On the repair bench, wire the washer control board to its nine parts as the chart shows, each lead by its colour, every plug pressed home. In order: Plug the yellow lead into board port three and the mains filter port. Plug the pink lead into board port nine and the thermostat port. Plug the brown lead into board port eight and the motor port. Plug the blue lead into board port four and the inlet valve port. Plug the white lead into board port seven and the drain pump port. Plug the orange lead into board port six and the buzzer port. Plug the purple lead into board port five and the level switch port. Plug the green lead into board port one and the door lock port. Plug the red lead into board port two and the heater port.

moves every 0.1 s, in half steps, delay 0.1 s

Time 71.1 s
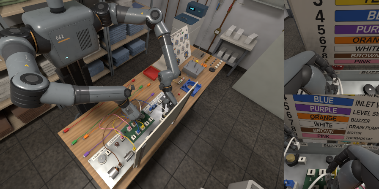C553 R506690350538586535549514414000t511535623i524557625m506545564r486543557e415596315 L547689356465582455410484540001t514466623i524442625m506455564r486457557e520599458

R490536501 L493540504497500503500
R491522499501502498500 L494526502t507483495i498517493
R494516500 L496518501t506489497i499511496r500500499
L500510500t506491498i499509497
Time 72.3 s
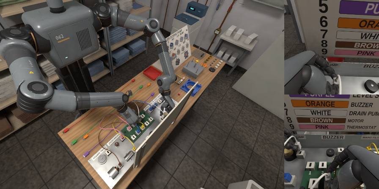C553 R504697351540584537546516413000t511535623i524557625m506545564r486542556e415600316 L547697356463580453411483541003t518468624i525441625m506455564r486457556e518608460

R500512500511518509500 L503514503499512498500t501489497i499511496
R498514501508512506500 L501512502t501490497i499510496
R498514501 L500510500
R498516501 L501508498
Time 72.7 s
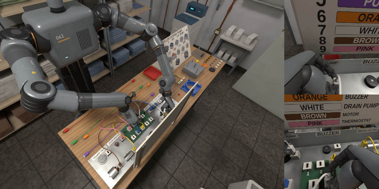C553 R504699350539584538534525409000t511535623i524557625m506545564r486542556e416602317 L547700357460580456414484548003t516468624i525442625m506455564r486457556e516617462

R499516502 L502506499i499509497
R499516502501500502500 L501508502
R499516502 L500508500499500498500
L500508500t503489497i499511496
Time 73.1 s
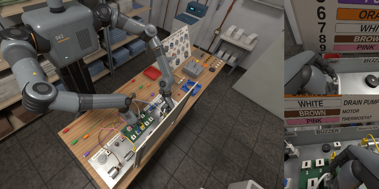C553 R504701350539584538534525409000t511535623i524557625m506545564r486542556e416603317 L547701356460580455414484548003t516468623i525441625m506455564r486457556e515618462

R498514501 Lt503487496i499513495
Lt503485495i499515494
Lt503483494i499516493
R499512502497500503500t508525490i498476488 L499506498t503478492i498521490r500500501
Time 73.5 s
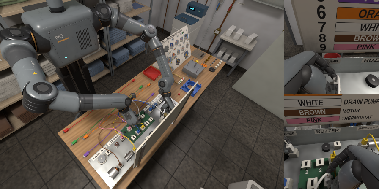C553 R504701350539584538534525409000t511534623i524557625m506545564r486542556e417603317 L547702356461580455414485548002t517467623i525442625m506455564r486457556e515619462

R501510504489500512500t509527489i498474487 L499508496507500496500t504474490i498525488
R501510504481502520500t509528489i498473487 L499512496512500492500
R501514504481502520500i498473486 L499516498515500489500t506474490i498525488
R501518502484500517500t509528489 L498520501517500488500
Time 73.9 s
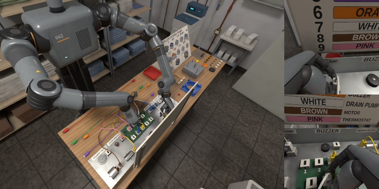C553 R504701350532590531532520407000t511535623i524557625m506545564r486543556e421602320 L547702356463583458413486547001t515467623i524443624m506455564r486457557e517614459

R500520500486500515500 L498524499515502489500
R500524500489500512500 L499524498515502489500e501450441
R500526500493500511500 L501526502515500489500e498458440
R499526498494500508500 L501524502514500492500e495474457
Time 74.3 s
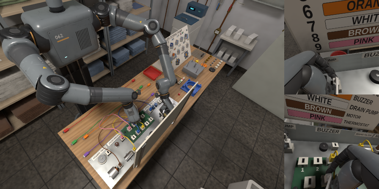C553 R504702351524595521530513406000t510534623i524555624m506545564r486543557e426602325 L547703356471589466412489546002t516468623i524443624m506455564r486457557e519603448

R499528498 L501526502511500495500
hold
R498520499 L503520503t504473489
R498512499 L503512503
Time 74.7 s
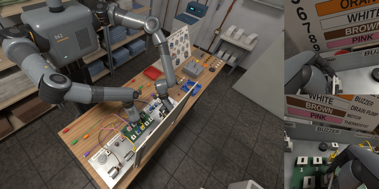C553 R504703350523596518530511405000t509534623i524555624m506545564r486543556e427603326 L547703356475592470411491546002t516467623i524443624m506455564r486457557e518598443

R498502501 L503504503
R498496501 L503496503
R498494501 L501496502
L501496502
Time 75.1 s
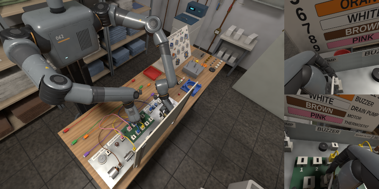C553 R504703350521596519530512405000t509534623i524555624m506545564r486543557e426602326 L547703356475592471412490546001t515467623i524443624m506455564r486457557e518597443

L501496504
hold
R496496501i498475487 Lt504480493i498519491
R496500501t509520493i498483492m500499502r500499502 L501498504t501493498i499507497
R498502501t508505498i500498498m500500506r500498506 L501500504t500501500i500499500
Rt506494500i501509500m500499510r500499507 L501498504t500501500i500499500
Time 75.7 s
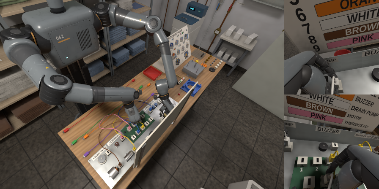C553 R504703350521596519530512405000t509534623i524556624m506545564r486542557e426602326 L547702356475593472412490546002t515468623i524442624m506455564r486457557e518596443

R498498501t506492500i501511500m500500509r500500507 L501496502t500501500i500499500
R500490500t506492501i501510501m500500505r500500507 L500490500t500502500i500499500
R502480499499498502500t503497501m500500502r500499506 L500480500502500499500t500503500i500498500
R497460497495498504500t501500500r500499505 L501456504505500496500t501504500i500495500m500501504r500501504
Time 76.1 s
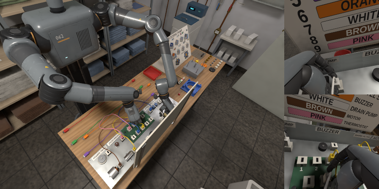C553 R504701351521596518530512405012t516527623i525566625m506544574r487541565e426601326 L547701356475593472412490546005t514470623i525440625m506455564r486457557e518596443

R488440493494496506500t499502500i500499500r500500501 L502436512508500493500t502501500i500497500m500501507r500501505
R471436488490494509500t499505499i499496499r500500498 L497436530513500488500t502500500i500498500m500501507r500501505
R453446483486492515500t500501500i500497500 L490448551518500484500m500500506r500501505
R431468479482492518500t500504499i500496499r500500498 L479466573522500483500i500499500m500500504r500501504
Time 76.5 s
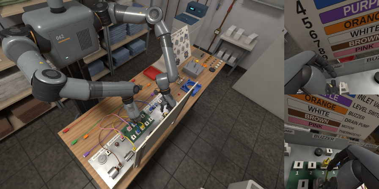C553 R500689348514598512533507406010t517529623i525566625m506544575r487540568e424589322 L547689362482596479411493545009t516472623i525436625m506457571r487458562e518581448

R415486476482492518500t500509498i499491498m500500497r500500497 L470486593522500483500m500499503r500501503
R406496472481490518500t500501500i500498500m500500499r500500499 L466496600521498481500r500501502
R403498471481490518500t500496501i500503501m500500501 L464498601523498480500m500500501
R401500472481492518500r500500501e478470488 L464500603523500480500r500500501
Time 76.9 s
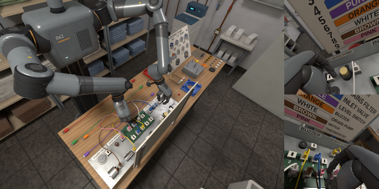C553 R483686343503600501538499408001t517534622i525560624m506544573r487540565e419583319 L542685379494600492410498543010t516472623i525435625m506456574r487460566e518574456

R401502470481492518500e481470491 L464502603523500480500
R401504472479490519500 L466504600525498480500e496500543
R400506474479490521500 L469506597527498479500e498512540
R401510472478488523500 L468514595527498477500
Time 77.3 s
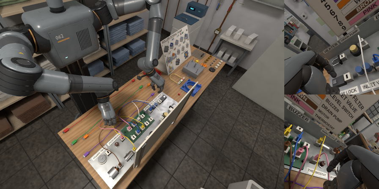C553 R461686336490598485545491411009t517528623i525565625m506544575r487540566e415577317 L535685402509599509410505543010t516472623i525435625m506456575r487460567e516572467

R401516472476488524500 L467520596528498475500
R406520472474488525500 L467522592530498474500
R413526476474488525500 L471526584530498476500
R432536483473488523500 L477538568530498476500
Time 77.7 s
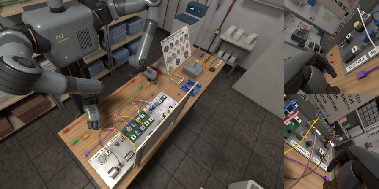C553 R436689328474590464557484419010t517528624i525565625m506544575r487540566e416579317 L528688425529591531411513543010t516472623i525435625m506456575r487460567e518577467

R453544489475488522500 L482546550528500477500
R475540495482492518500 L490540528519500482500
R487530500488496510500 L495530512513500488500
R492516500495498504500 L497516505
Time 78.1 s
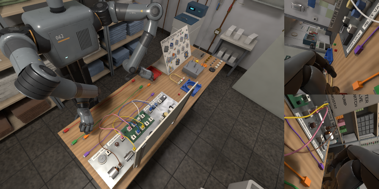C553 R427696325466579450565481426010t517528624i525565625m506544575r487540566e422588321 L525696434541580545413519546010t516472623i525435625m506456575r487460567e520587457

R496504501
L498500501
hold
R502504499499500502500 L502504499502500499500
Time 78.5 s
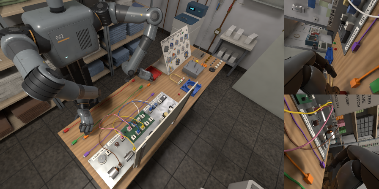C553 R426698325465578447566480427010t517528624i525565625m506544575r487540566e423590322 L525698435543577547414519546010t516472623i525435625m506456575r487460567e520590455

R502522501492500507500 L501522498508500493500
R503540503485500511500 L499542496515502487500
R504548505479500515500 L497550497518504484500
R504548505479500515500 L497548497518504484500
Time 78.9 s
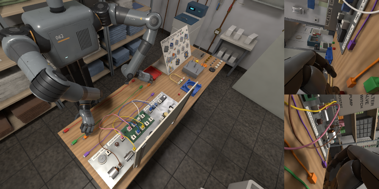C553 R426703325462572443567479428010t517528624i525565625m506544575r487540566e426597325 L525702435547572552415521548010t516472623i525435625m506456575r487460567e519597449

R502540506483500513500 L496540499517502487500
R501530504486500510500 L496530499513502488500e482544462
R501518502 L498518499e486524467
R501510502 L498510499e494504479
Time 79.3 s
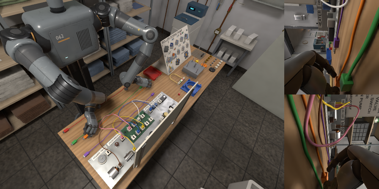C553 R427711326455560434569476431010t517528624i525565625m506544575r487540566e430610332 L525711435555559559418524553010t516472623i525435625m506456575r487460567e516610440

R500506500500500500500
Lt502500500
hold
Rt502502501i500498500 Lt502498501i500503500
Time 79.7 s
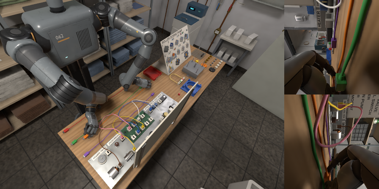C553 R427712326454559433569476432008t515529623i525565625m506544575r487540566e430612333 L525712435555559559419524553009t515471623i525435625m506456575r487460567e515610437

Rt502504500i500495500 Lt502496501i500505500
Rt502505500 Lt502496500
Rt502505500i500495500 Lt502494500i500505500
Rt502505500 Lt502494500i500505500
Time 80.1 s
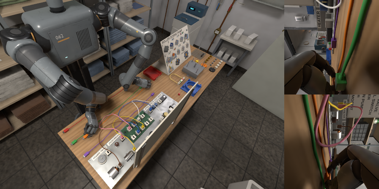C553 R427712326454559433569476431004t515532624i525561625m506544575r487540566e430612333 L524712435555559559418524553004t515469624i525440625m506456575r487460567e515610437

Rt502505499i499495499m500500499 Lt502496499i500503499
Rt503511497i499489496m500500497r500500498 Lt502492497i499508497m500500498r500500498
Rt504515495i499485494r500500497 Lt502487496i499512495m500500497r500500497
Rm500500497 Lt502487496i499513495m500500497r500500497
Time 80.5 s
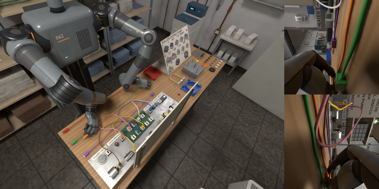C553 R427712326454559433569476432002t515533624i525559625m506544573r487540565e430612333 L525712434555559559419524553002t516467623i525440625m506456574r487460566e515610437

Rt503514496m500500497r500500497 Lt503487496i499514495m500500497r500500497
Ri499486495m500500497r500500497 Lm500500497r500500497
Rm500500497r500500497 Lm500500497r500500497
Lm500500497r500500497
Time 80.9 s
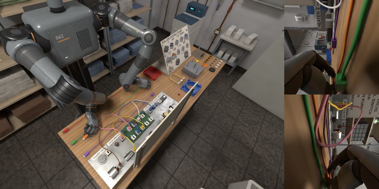C553 R427712326454559433569476432001t514534623i525559625m506544569r487540561e430612333 L525712434555559559419524553001t515466623i525441625m506456570r487460562e515611437

R500498500t505516495i499484494m500500497r500500497 L499498498t504485495i499516493m500500497r500500497
R504486499503500497500t505521493i498480491m500500497 L500488494497500503500t504481493i498520491m500500497
R508468500508500493500i498479491m500500497r500501498 L500470487492500507500t504483495i499518493m500500497r500499498
R515444500517502487500m500500497e489428466 L495446476485498513500t504489497i499511496
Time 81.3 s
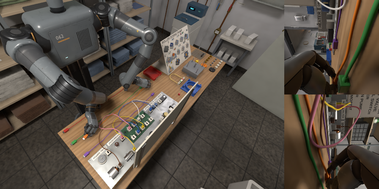C553 R428710326456561434568476431000t513534623i525558625m506544566r487540558e430610332 L525710433554561558418524552000t514466623i525441625m506456566r487460558e515609437

R523422499521502481500m500501498r500501499e478402455 L490424467481498518500t505492498i499509497m500499498
R527408498525504478500t507521493r500501499 L491410465477498520500t505490497i499511496r500499499
R528406496527504477500r500501499 L493406464473498521500t504488496i499513495
R532410494527504477500 L495410462473498523500t504485495i499515494r500499499
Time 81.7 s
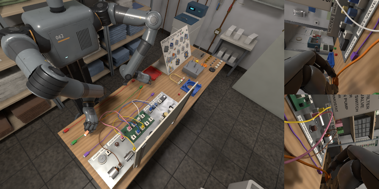C553 R433693326465577447564478426000t512535623i524558625m506545563r487542557e426590324 L523694426544576547415520548002t515467623i525441625m506455563r487458557e519590444

R540418494525504478500 L495420457475498522500t504483495i499517493
R558442493525504478500 L496442447475498522500t504481494i498518492
R576466487525504480500 L497462436473500523500t505484495i499516493
R590484485525504480500t508521493r500501500 L497480430473500523500t504490497i499511496
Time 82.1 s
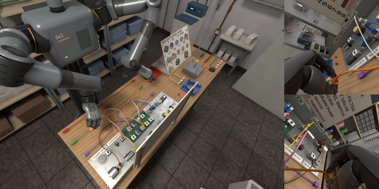C553 R447678325479592467558484420000t512535623i524558625m506545563r487542557e410568317 L521678413528592528411514543001t514466623i525442625m506455563r486458556e517570461

R598494487527502477500 L499492427473498523500
R598500487527502477500 L498496425473498523500
R598498487525504478500 L496496426473498523500t505487496i499512495
R598496487525504478500 L495496428473498523500t505485495i499514494
